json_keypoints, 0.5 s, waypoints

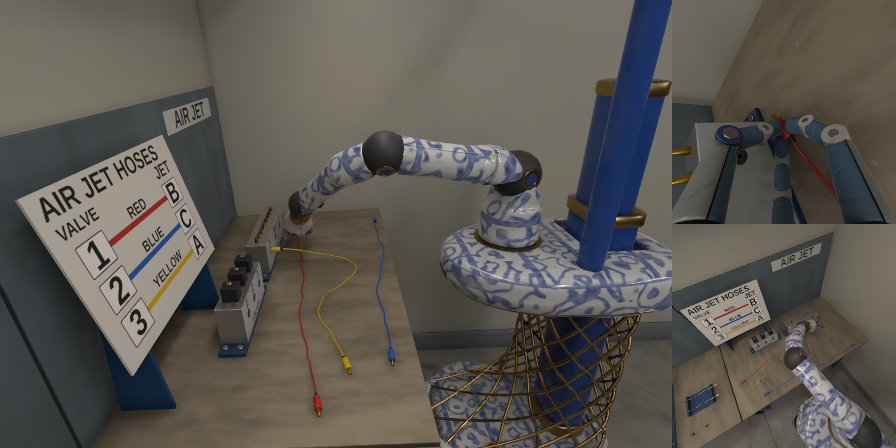R 646 -275 36, 21 -72 -66, -18 64 -75, 9, tips 0 -11 144, 12 3 145, -13 4 145. Base. Camera 448 885 572, 5 -91 -41, -100 -3 -6
{"arm": {"points": [620.7, -188.9, 115.0, 649.1, -284.4, 46.6, 643.7, -265.9, 24.7], "thumb": [0.0, -11.5, 144.2], "index": [12.2, 3.3, 145.1], "middle": [-13.0, 4.1, 145.0]}, "base": [0.0, 0.0, 0.000]}

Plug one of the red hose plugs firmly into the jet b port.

{"arm": {"points": [596.5, -181.0, 117.8, 657.2, -267.4, 60.0, 650.9, -258.4, 43.3], "thumb": [0.0, -8.6, 142.4], "index": [1.6, 1.2, 140.1], "middle": [-2.6, 1.6, 140.4]}, "base": [-0.2, 0.2, 0.000]}
